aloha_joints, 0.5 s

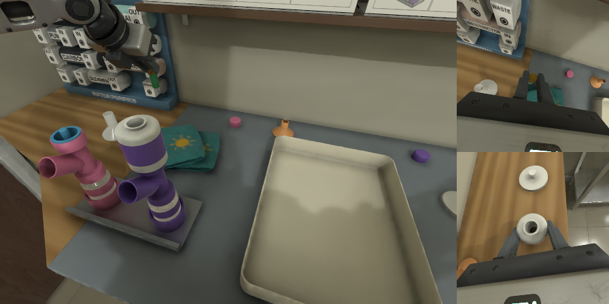R joints 94 62 -121 38 -108 55 -108, 467 -760 50, 10 -66 -74, -99 -15 1, 52. L joints 126 64 -119 104 78 -58 44, 557 330 199, 67 0 -75, 1 -100 0, 16. Torso joints 375. Base. Head 15 43. Camera 120 22 394, 71 19 -68, 26 -97 0
[2.196, 1.117, -2.070, 1.811, 1.356, -1.013, 0.776, 0.15, 1.643, 1.076, -2.114, 0.657, -1.881, 0.964, -1.892, 0.48, 0.375, 0.000, 0.000, 0.000, 0.260, 0.752]

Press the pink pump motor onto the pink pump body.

[2.311, 1.078, -2.039, 1.751, 1.481, -1.123, 0.701, 0.00, 1.729, 1.117, -2.122, 0.755, -1.928, 1.025, -1.865, 0.38, 0.375, 0.000, 0.000, 0.000, 0.260, 0.752]
